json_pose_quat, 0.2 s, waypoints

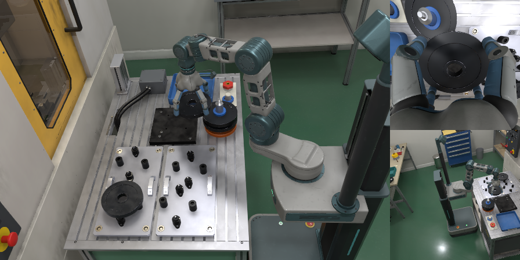R 490 -259 213, 0 0 -100, 69 72 0, 153, tips 0 -88 157, 87 0 159, 0 84 159, -86 0 158. Base. Camera 304 899 1203, 11 -70 -70, -99 -7 -9
{"arm": {"position": [0.490, -0.259, 0.213], "rotation": [0.001, 0.373, 0.928, 0.002], "gripper": 0.153, "thumb": [0.000, -0.088, 0.157], "index": [0.087, 0.000, 0.159], "middle": [0.000, 0.084, 0.159], "ring": [-0.086, 0.000, 0.158]}, "base": [0.000, 0.000, 0.000]}

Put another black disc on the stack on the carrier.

{"arm": {"position": [0.443, -0.289, 0.216], "rotation": [0.000, 0.371, 0.929, -0.002], "gripper": 0.139, "thumb": [0.000, -0.049, 0.161], "index": [0.032, -0.002, 0.161], "middle": [-0.002, 0.028, 0.158], "ring": [-0.028, -0.002, 0.158]}}
